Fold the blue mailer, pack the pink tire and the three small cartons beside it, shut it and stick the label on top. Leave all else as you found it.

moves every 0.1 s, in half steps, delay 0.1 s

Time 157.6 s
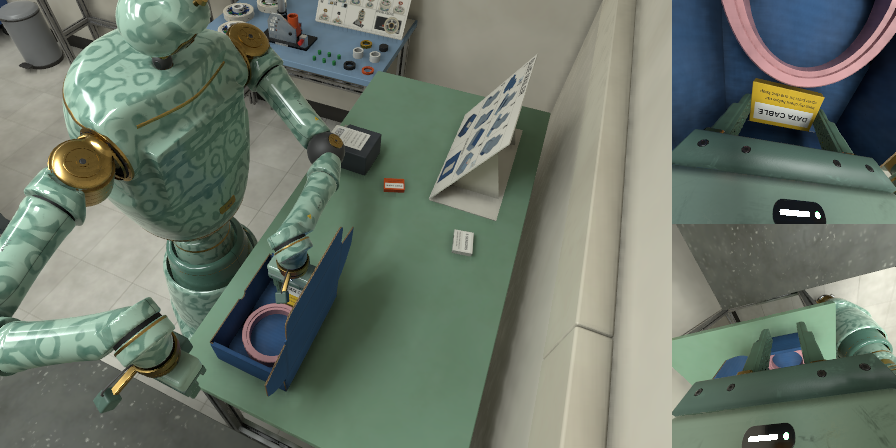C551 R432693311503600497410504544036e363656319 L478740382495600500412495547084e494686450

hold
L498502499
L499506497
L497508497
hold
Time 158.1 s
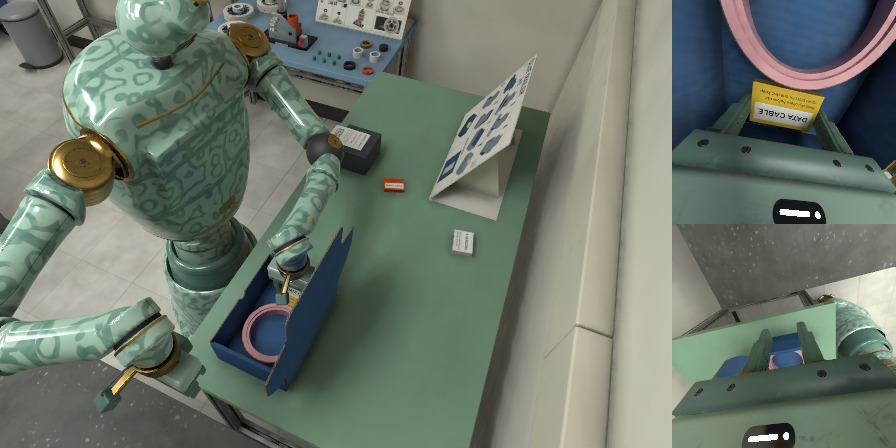C551 R432693311503600497410504544036e363656319 L478740381495600501412495547084e493687450

L499498502
hold
hold
hold
hold
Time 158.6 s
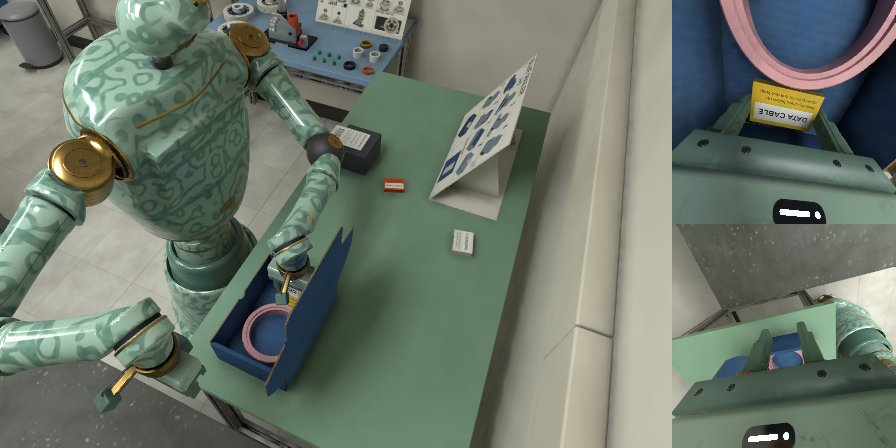C551 R432693311503600497410504544036e363656319 L478740382495600500412495547084e493687450

L500500500
L500500500500500500514
L500500500500500500512
hold
hold
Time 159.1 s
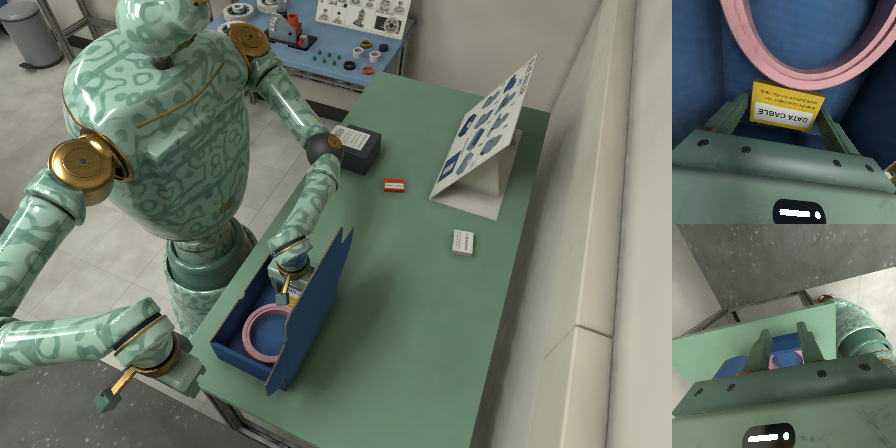C551 R432693311503600497410504544036e363656319 L478740381495600501412495547096e493687450

L497494501
L497486501
L499468502
L499448502
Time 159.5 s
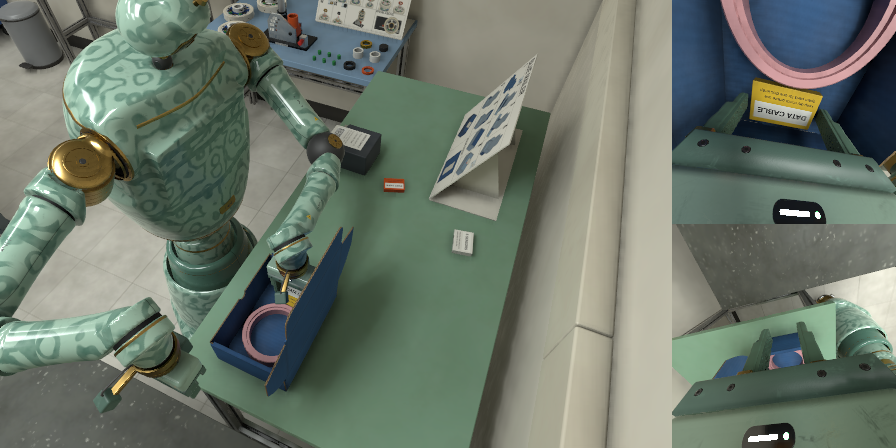C551 R432693311503600497410504544036e363656319 L477739382495600500412495547096e494686450

L499430502
L502416501
L508416509500496500500
L511428524500490500500
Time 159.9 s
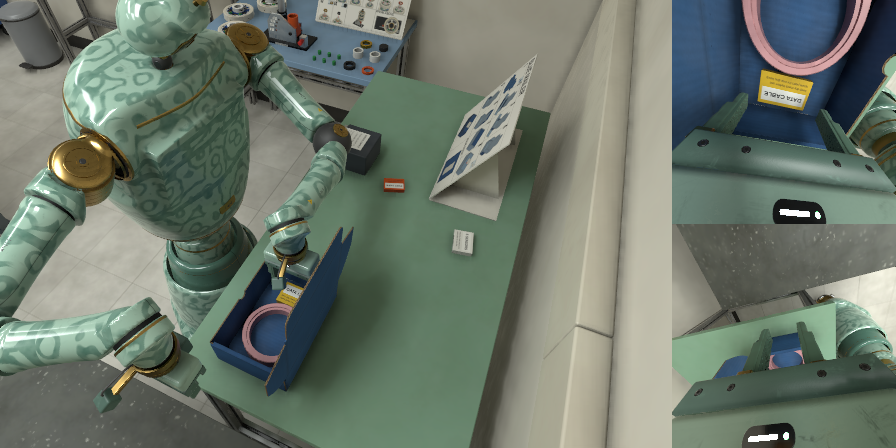C551 R432693311503600497410504544036e363656319 L478723382495600500412496547096e498678448

L517450545502482501500
L528466565502474501500
L534478578500468500500e552482569
L535482582499466502500e550486574
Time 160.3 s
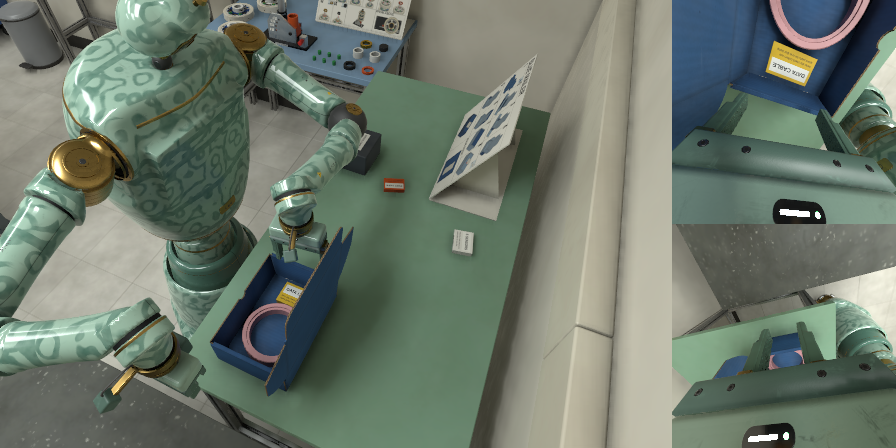C551 R432693311503600497410504544036e363656319 L482713392495600499406496533096e507669455

L541486578499466502500e543486576
L552492567497466501500e537488576
L559498558496466501500e530496579
L564502556496466501500e524502577
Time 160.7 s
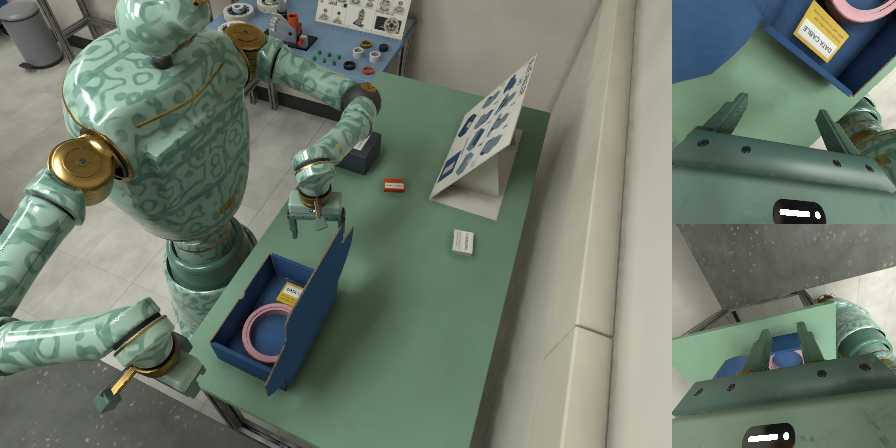C551 R432693311503600497410504544036e363656319 L491711407495600495401496510096e516667471

L567502553494466498500e518504577
L568500551494466498500e514502576
L568498551494466498500e508500574
L569500549494466498500e505500571
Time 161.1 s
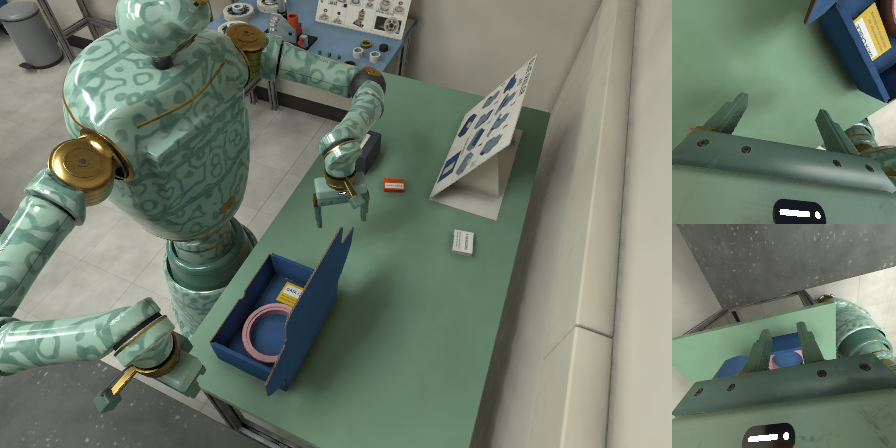C551 R432693311503600497410504544036e363656319 L504712418498599490401496485096e520668488

L570502545494466498500e502502566
L572506539492466498500
L573508527492466498500
L573510514493466496500
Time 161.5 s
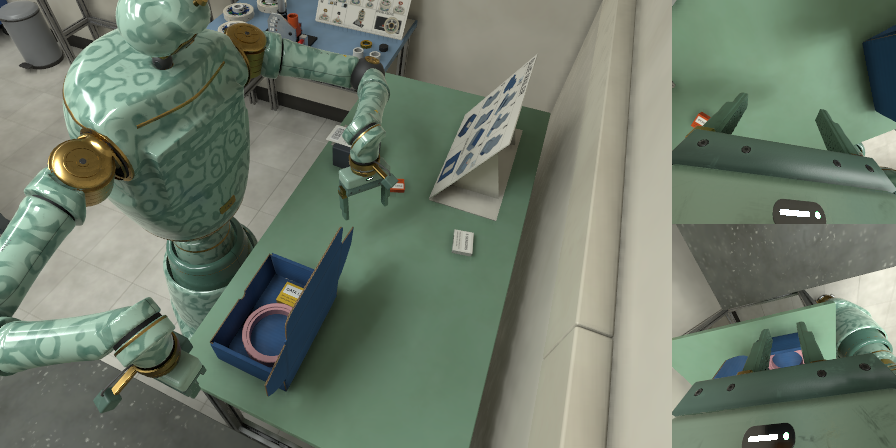C551 R432693311503600497410504544036e363656319 L519713427502599484408496461096e521668501

L572512504494468494500
L573512500494466492500
L574510498494466492500
L572508497494466494500
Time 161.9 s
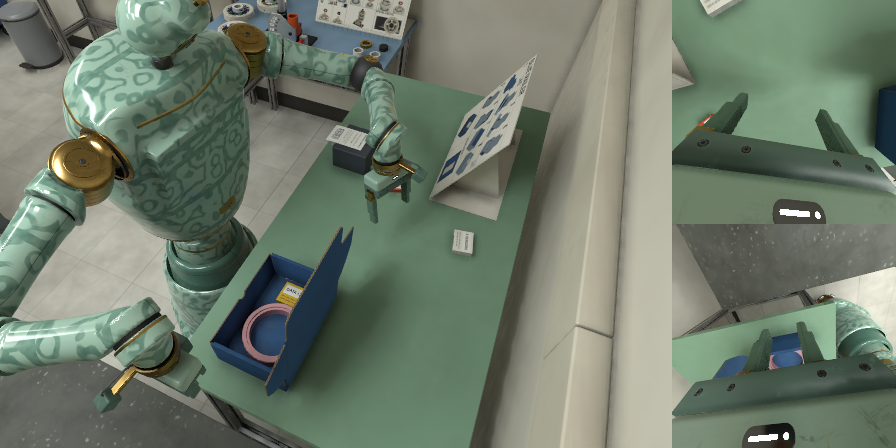C551 R432693311503600497410504544036e363656319 L534715428510598482421497439096e520669505

L570508499494468494500
L571510501492466491500
L571510499492468491500
L573508495494468492500
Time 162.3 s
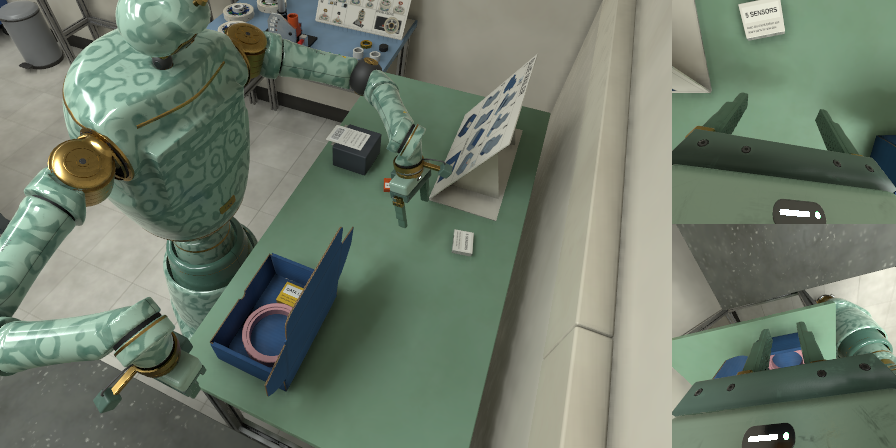C551 R432693311503600497410504544036e363656319 L549718428519596481437497422096e520670503

L573510489494470492500
L573516487496472492500
L572520485497474491500
L569518482497476491500
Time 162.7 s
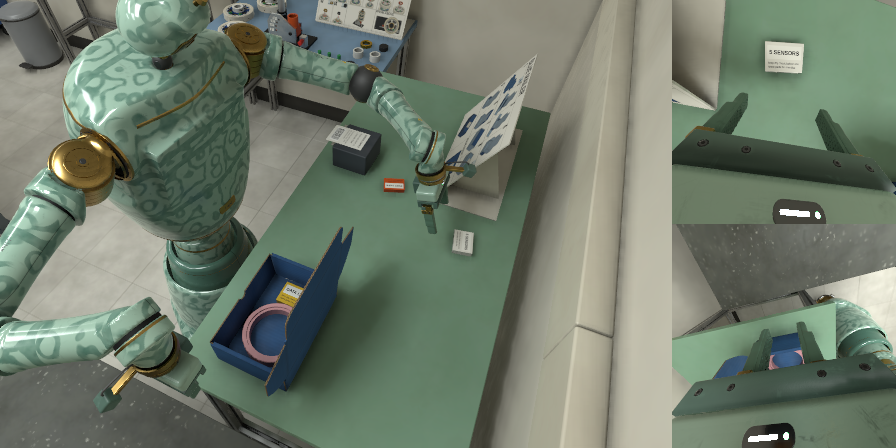C551 R432693311503600497410504544036e363656319 L564721425527595483455497411096e520671497

L556516482497478491500
L542514486496482492500
L526508491497488495500
L510502495
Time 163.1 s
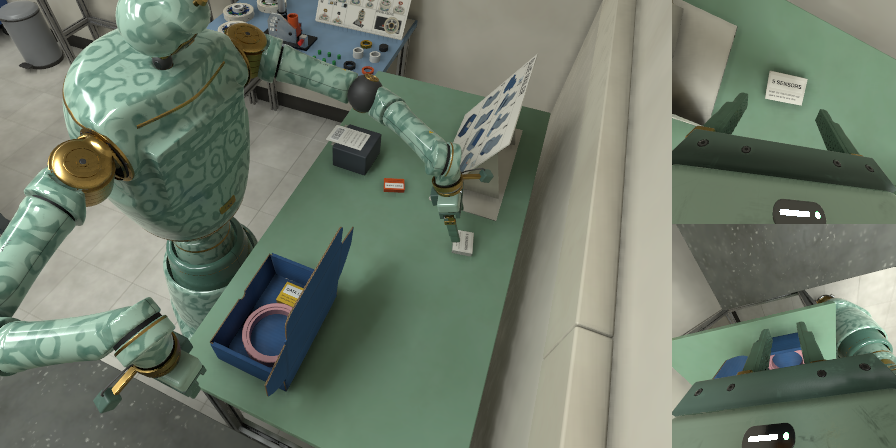C551 R432693311503600497410504544036e363656319 L575725422534593486469497405096e519672487

hold
hold
hold
hold
hold
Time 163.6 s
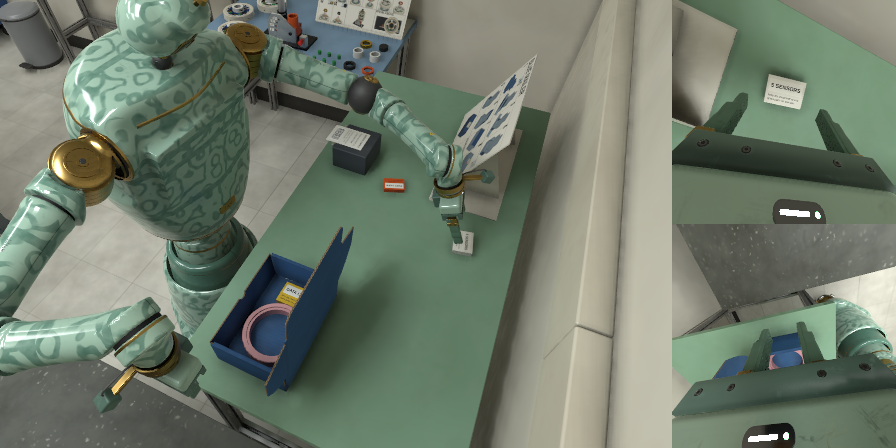C551 R432693311503600497410504544036e363656319 L576725422535593486470497405096e519672486

L498498499
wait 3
L502510501
L506524500
L512540495
L517550493
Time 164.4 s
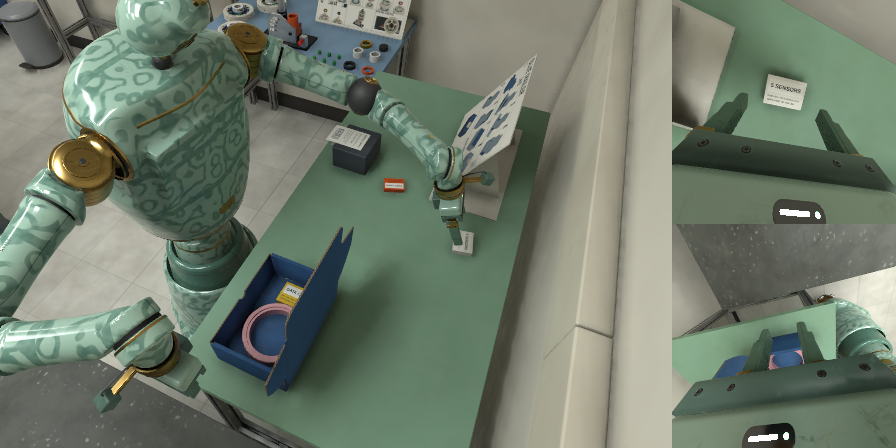C551 R432693311503600497410504544036e363656319 L576728422535593486470497405096e518673485

L517552493
L516548495
L511534497
L506520500
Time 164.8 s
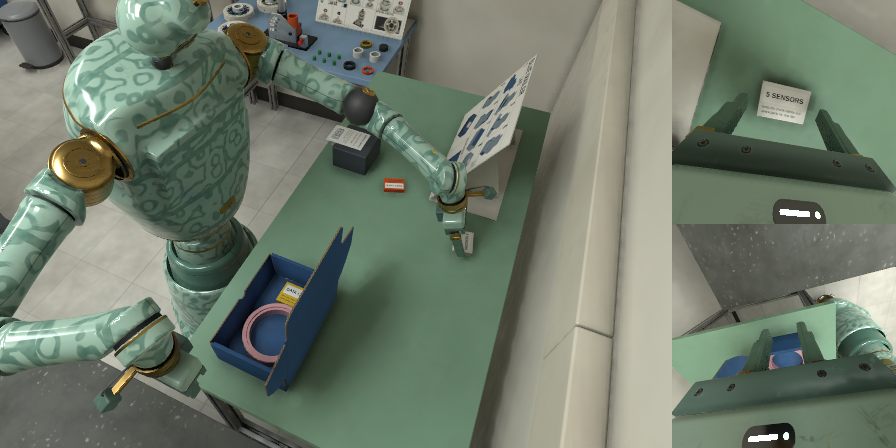C551 R432693311503600497410504544036e363656319 L580738420535593486470497405096e515675477

hold
hold
hold
L499498502501500498496
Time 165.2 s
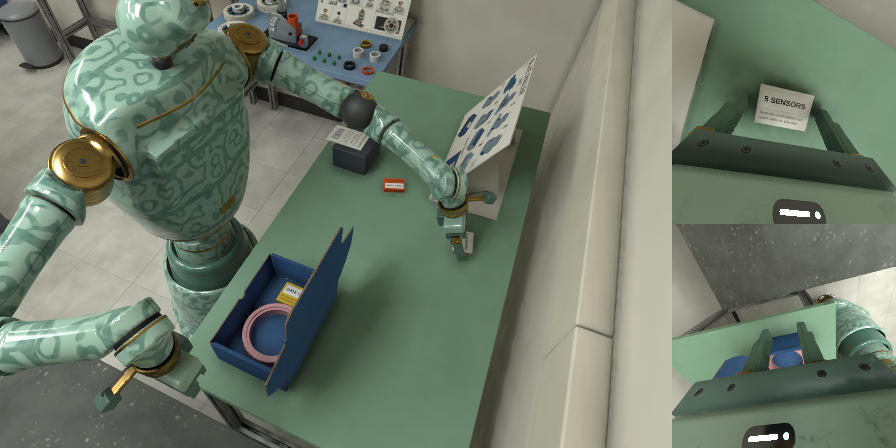C551 R432693311503600497410504544036e363656319 L581741420535593486470497405096e515676475

hold
L499500502500500500496
hold
L500498500500500500496
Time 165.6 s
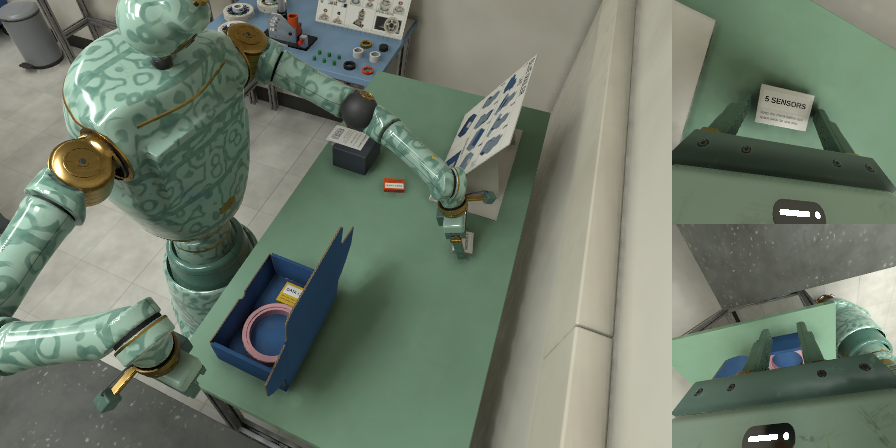C551 R432693311503600497410504544036e363656319 L581741420536592486470497405088e515676476

L500498500
L500498500500500500496
hold
L498498499500500500496
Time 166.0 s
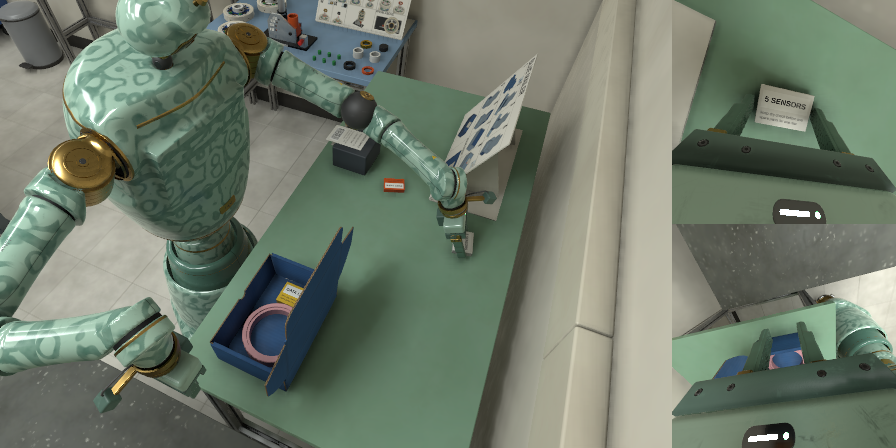C551 R432693311503600497410504544036e363656319 L581741420535593486470497405080e515676475

hold
L499500502500500500496
hold
L499498502500500500496
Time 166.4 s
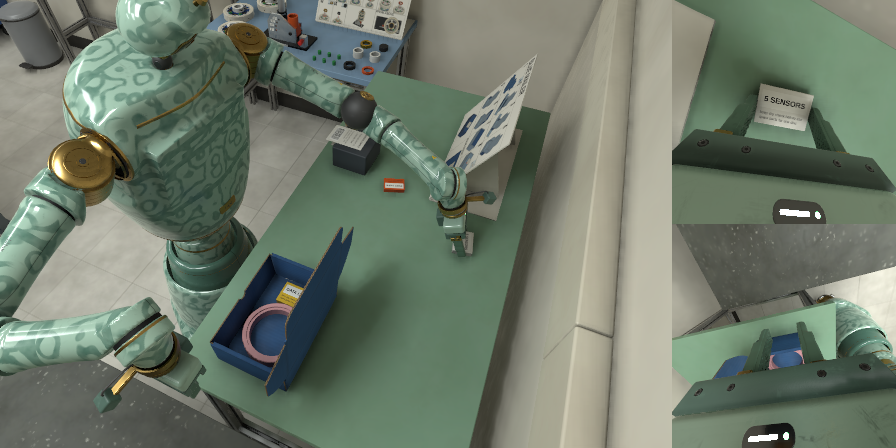C551 R432693311503600497410504544036e363656319 L581741420535593486470497405072e515676475

hold
L500498500500500500496
hold
hold
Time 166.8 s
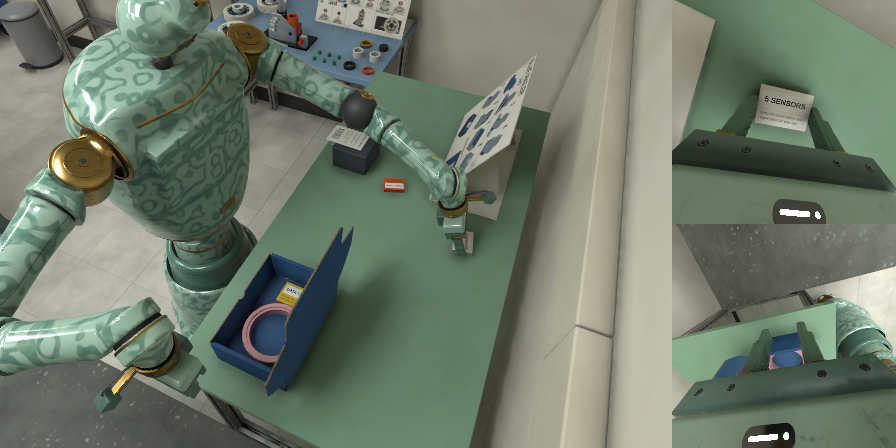C551 R432693311503600497410504544036e363656319 L581741420535593486470497405069e515676475

hold
L494490500
L489478503498502499506
L477464505498504499500
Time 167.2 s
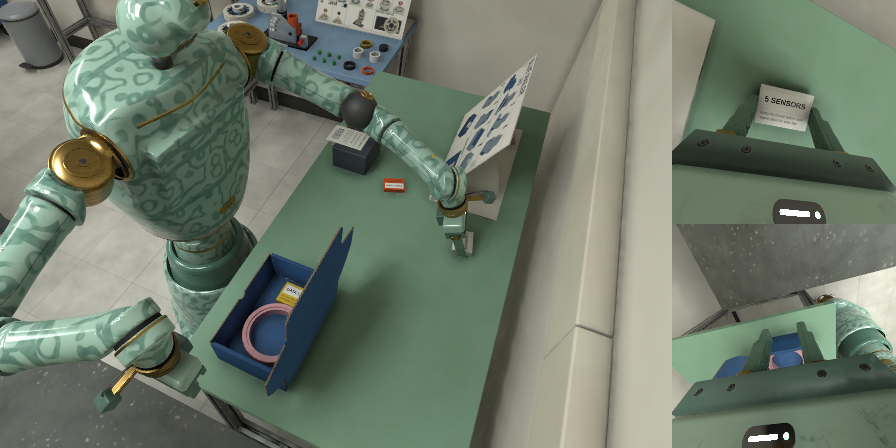C551 R432693311503600497410504544036e363656319 L580740420535592486470497405069e515676476

L462454507500510500500
L446450510502516501500
L434450515501522503500
L428452517499528502500
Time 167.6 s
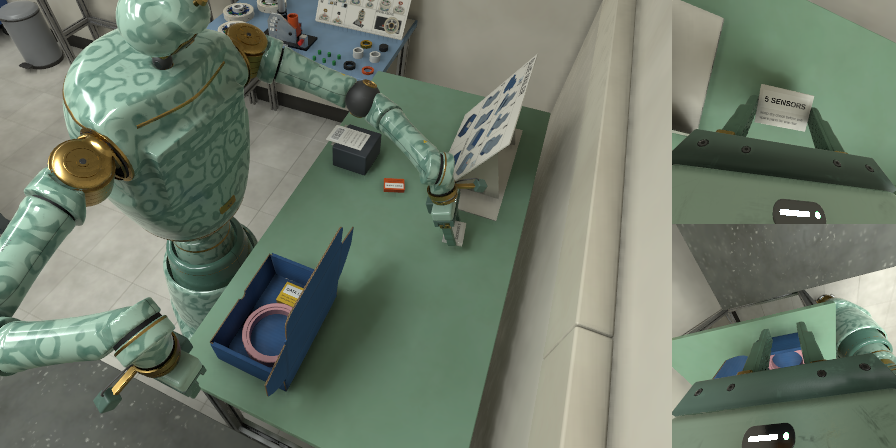C551 R432693311503600497410504544036e363656319 L572730422535592483462498408069e517676488

L426456515499530502500e508488563
L425466512501530503500e505486552
L426474508501532503500
L426478508501534503500
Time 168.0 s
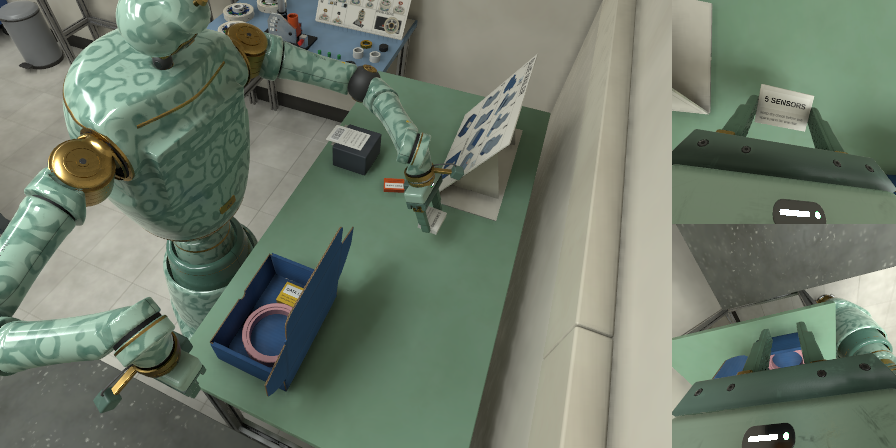C551 R432693311503600497410504544036e363656319 L557722425530592476443497418069e519674502

L428480509501536503500
L431482508499536502500
L431482508499536502500
L430482510502534501500
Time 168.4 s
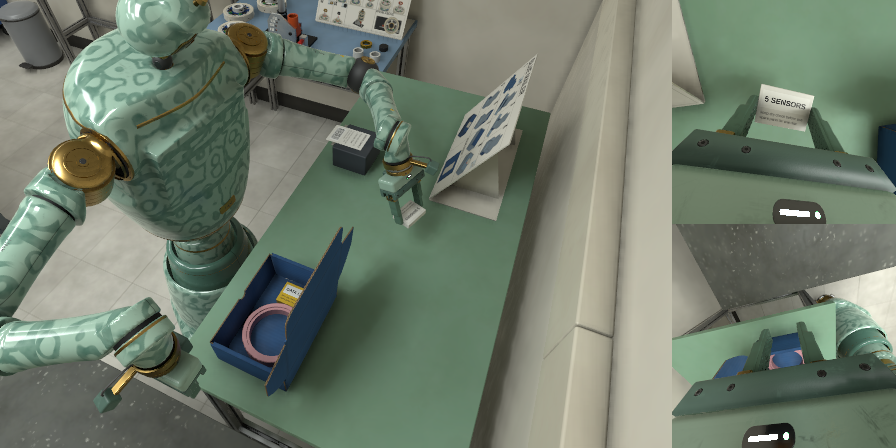C551 R432693311503600497410504544036e363656319 L542718427523592469424497435069e518673510

L430480510502536501500
L432480510499536502500
L432482508499536502500
L430486501499534502500
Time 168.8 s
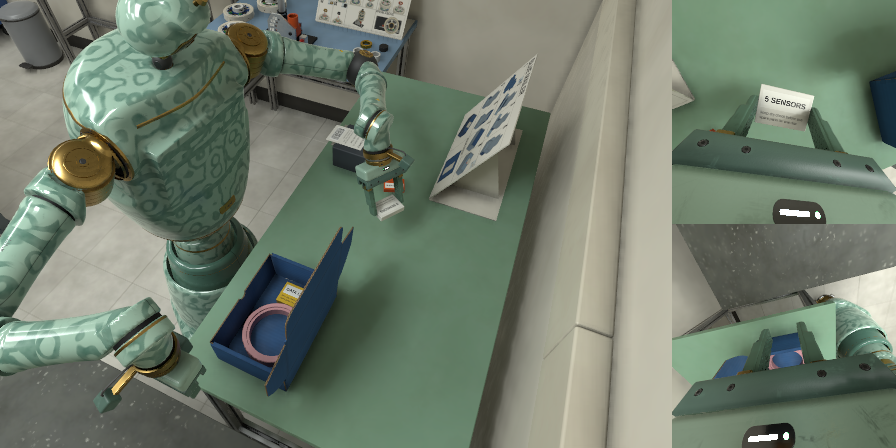C551 R432693311503600497410504544036e363656319 L529713429515592464410497456069e517672516

L428490490502534501500
L425496472502532501500
L424500455500530500500
L422500446499530502500
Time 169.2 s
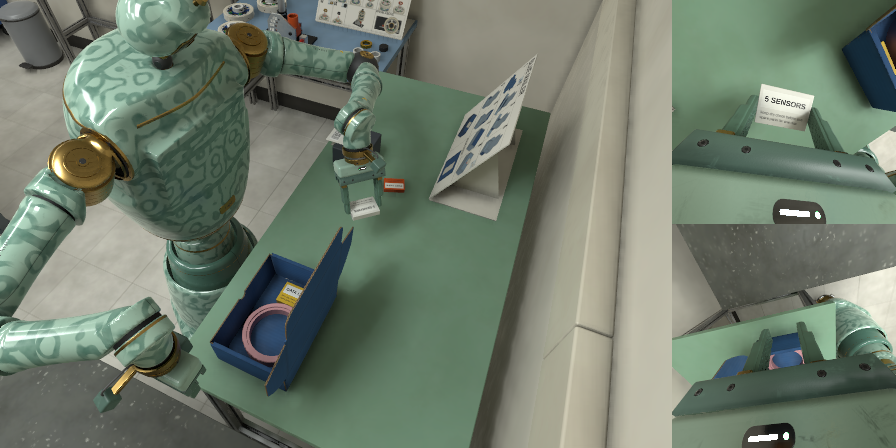C551 R432693311503600497410504544036e363656319 L514712426506593463402497479069e518672514

L422496448499530502500
L422494446500528500500
L424496447500528500500
L427498446500530500500
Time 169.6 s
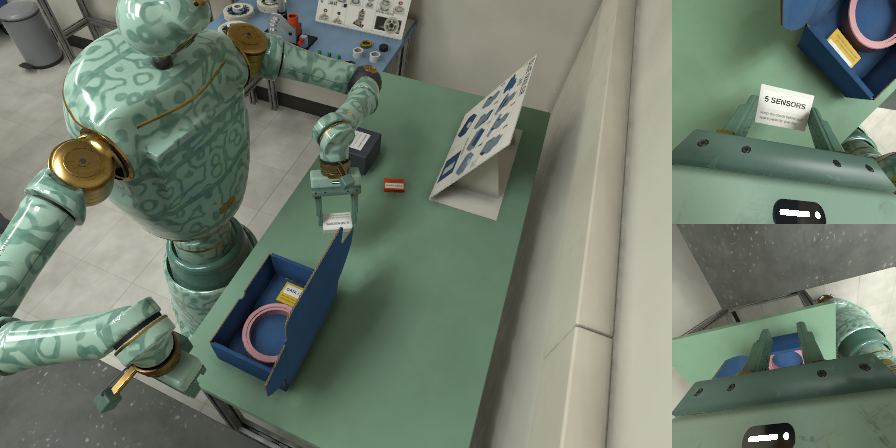C551 R432693311503600497410504544036e363656319 L498712414498593462400497500069e519674501

L429498446497530501500
L437496440497530501500e485514426
L448498433500532500500e480514423
L456502426500532500500
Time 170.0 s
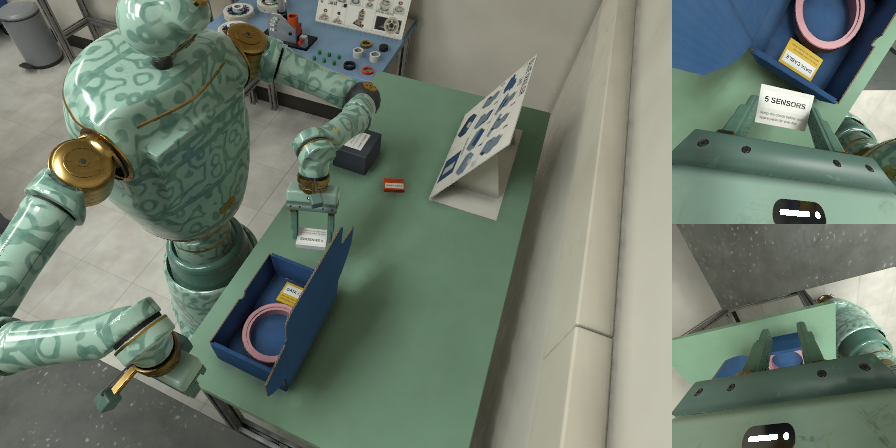C551 R432693311503600497410504544036e363656319 L485711402489592464403497522069e517676485

L463506424498532499500
L470514430498528499500
L475522440498524499500
L480542456498516499500
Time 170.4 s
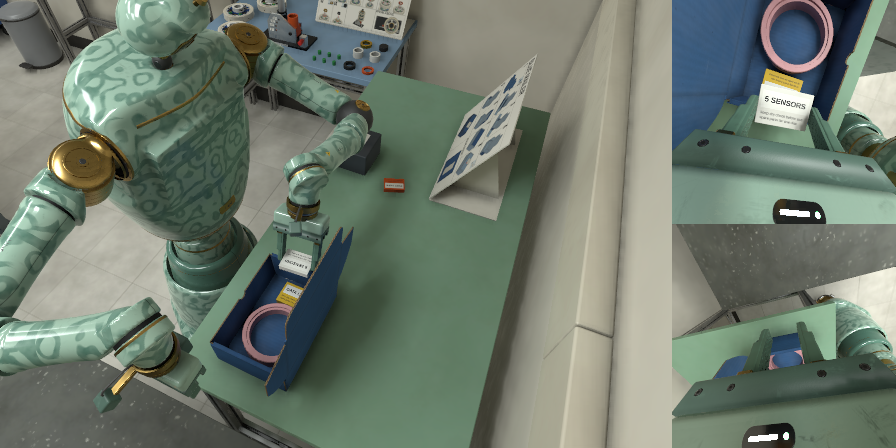C551 R432693311503600497410504544036e363656319 L478714386481593467410497543069e512678469

L489560474
L499570489
L503568499
L504560501500500500500e481540513
